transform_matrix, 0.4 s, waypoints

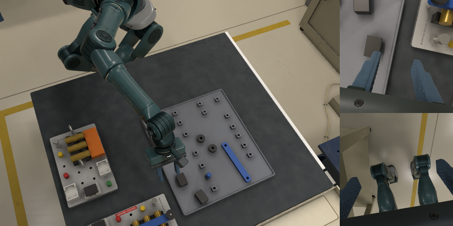R 416 -29 228, 0 0 -100, 0 -100 0, 110. L 276 806 91, 9 33 -94, 96 -27 0, 45. Base. Camera 516 1039 1034, -35 -37 -86, -77 63 4
right matrix: 1.000 0.000 0.000 0.416 0.000 -1.000 0.001 -0.029 0.000 -0.001 -1.000 0.228; gripper: 0.110
left matrix: 0.256 0.963 0.089 0.276 0.904 -0.271 0.332 0.806 0.344 -0.005 -0.939 0.091; gripper: 0.045
base: 0.000 0.000 0.000

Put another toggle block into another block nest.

right matrix: 1.000 0.000 0.000 0.415 0.000 -1.000 0.000 -0.029 0.000 0.000 -1.000 0.229
left matrix: 0.256 0.963 0.088 0.238 0.901 -0.271 0.338 0.829 0.349 -0.007 -0.937 0.068
